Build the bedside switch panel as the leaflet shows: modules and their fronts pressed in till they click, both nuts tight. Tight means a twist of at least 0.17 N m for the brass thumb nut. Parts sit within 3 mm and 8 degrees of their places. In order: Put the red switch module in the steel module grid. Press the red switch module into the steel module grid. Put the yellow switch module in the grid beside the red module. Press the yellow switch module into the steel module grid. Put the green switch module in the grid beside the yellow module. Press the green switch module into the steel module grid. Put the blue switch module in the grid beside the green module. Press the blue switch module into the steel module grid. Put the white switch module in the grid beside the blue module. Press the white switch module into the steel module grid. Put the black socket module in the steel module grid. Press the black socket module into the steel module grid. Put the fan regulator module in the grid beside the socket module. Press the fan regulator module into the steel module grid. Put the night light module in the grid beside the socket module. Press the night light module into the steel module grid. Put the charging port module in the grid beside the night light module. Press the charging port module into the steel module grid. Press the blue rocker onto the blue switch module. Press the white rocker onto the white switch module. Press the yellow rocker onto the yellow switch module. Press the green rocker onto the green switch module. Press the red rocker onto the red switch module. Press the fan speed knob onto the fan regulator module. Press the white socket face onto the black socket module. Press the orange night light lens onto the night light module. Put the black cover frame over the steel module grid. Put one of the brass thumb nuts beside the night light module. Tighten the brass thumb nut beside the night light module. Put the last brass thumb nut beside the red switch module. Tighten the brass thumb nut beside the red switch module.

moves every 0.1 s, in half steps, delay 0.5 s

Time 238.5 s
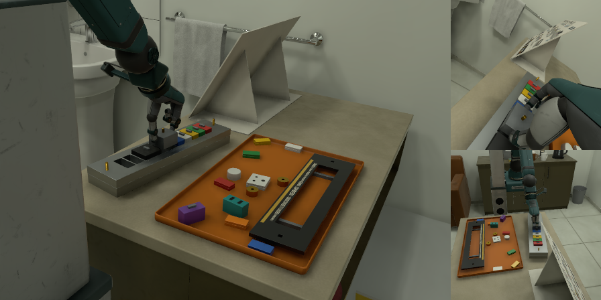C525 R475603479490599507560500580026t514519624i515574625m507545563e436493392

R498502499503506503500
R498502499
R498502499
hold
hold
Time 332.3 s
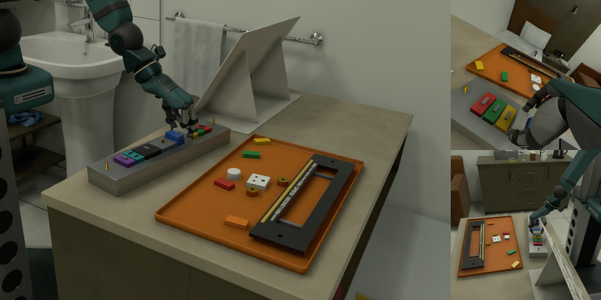C525 R485605491515597519579500439023t516520624i515571625m507545562e402484514

Rt500515497i501487497
R500500500t501517497i502486497
Rt501518497i502485497
hold
hold
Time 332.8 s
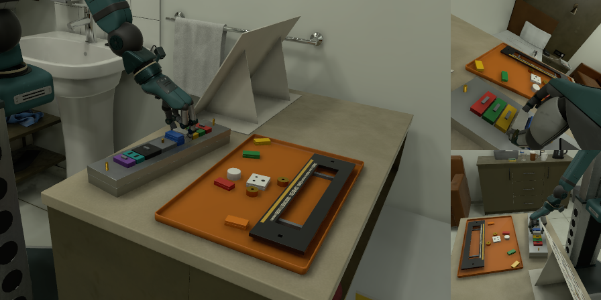C525 R484605491515597519579500439023t516520624i515571625m507545562e402484514

Ri502484496
hold
Rt500513497i501488497
Rt500504499i500496499
R502500501t500499500i500501500
R501498503t500497500i500503500
R499492502t500496500i500505500
R499484502t500492500i500510500m500499505
R500476500t500495500i500507500m500498507
R508470501501500503500t500498500m500499509
R516468503505500504500
R526476505506502507500m500500504
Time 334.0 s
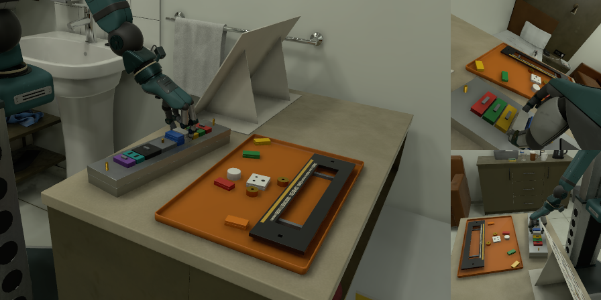C525 R485605491515597519579500439026t515518624i515573625m507545562e402484514

R536484507508502512500m500500502
R544490508509500515500m500500502
R551492509508500517500
R556494511510500517500
R562494513509500519500
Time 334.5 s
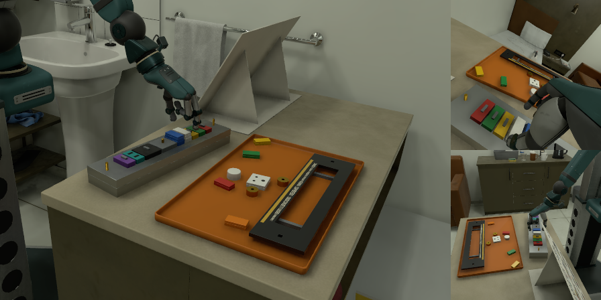C525 R486599492513597520579502439035t515512624i515581625m507543572e398483516

R564494512509500519500
R563496511508500521500
R565498517507498520500
R565500526507498518500
R559508534505498513500
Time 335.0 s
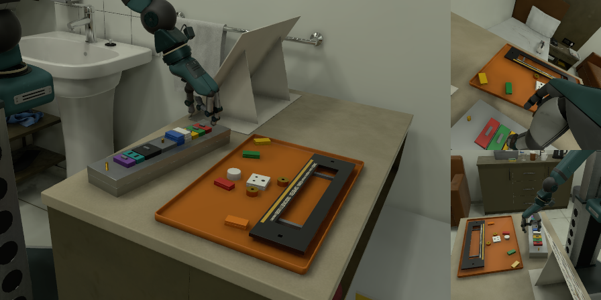C525 R497596494500596528577517439035t515513624i515581625m507543574e406486515

R552514542504498510500
R544516545505500509500
R540514545503500508500
R536514539502500505500
R532514537502498505500
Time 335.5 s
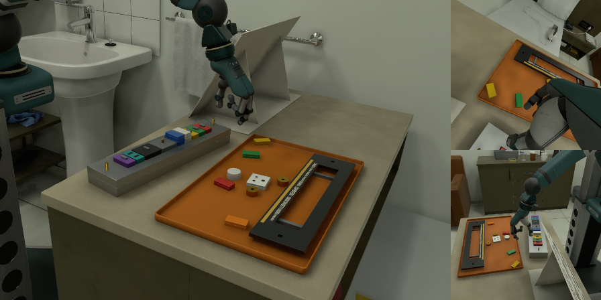C525 R514595498482592535573536442035t515513624i515581625m507543574e422498513

R525520532
R519526528501500503500
R511526515
R504524506
R499518502500500500500
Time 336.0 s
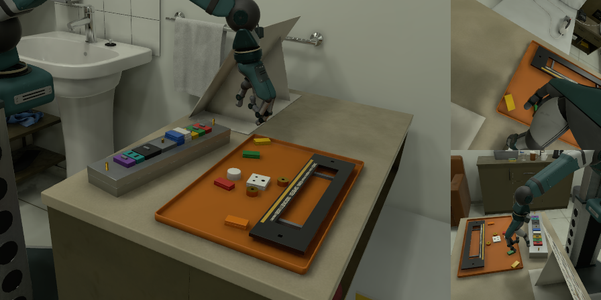C525 R525599509474589538570544444035t515513624i515581625m507543574e434509516

R499510502
R499504502
hold
hold
hold
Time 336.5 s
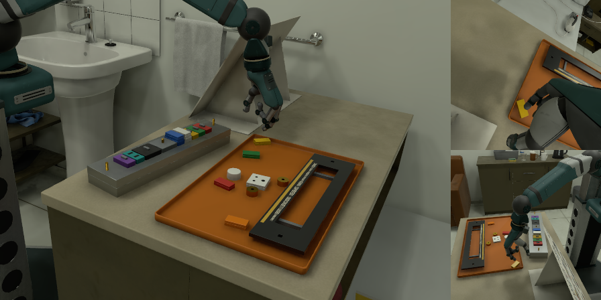C525 R529605515471588539569547445035t515513624i515581625m507543574e439516518

hold
R500504500
R499510497
R499512497
R499510497
R500508500
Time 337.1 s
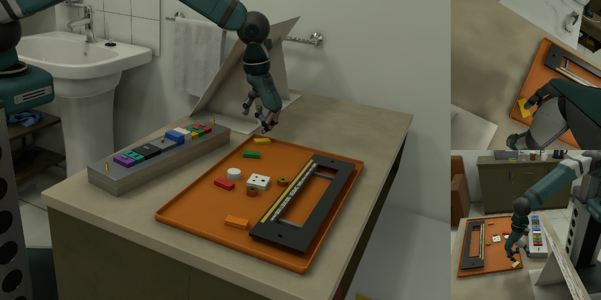C525 R529606515471588539569547445035t515513624i515581625m507543574e439516518

R500506500
R500506500
R500504500
R501504503
R501504503
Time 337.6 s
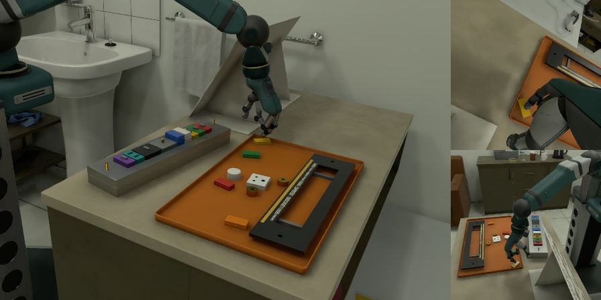C525 R529608515471588539569547445035t515513624i515581625m507543574e439517518

R500506500
hold
R498504499
R498506499
R500500500
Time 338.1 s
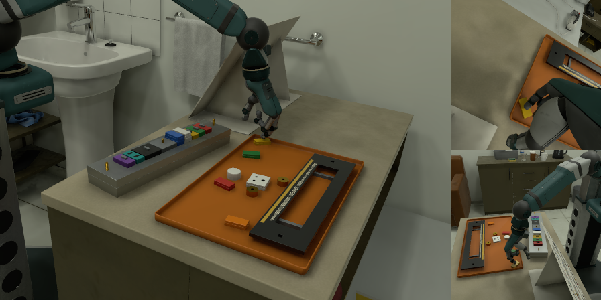C525 R529610515471588539569547445035t515513624i515581625m507543574e440518518

hold
hold
hold
Ri500501500
hold
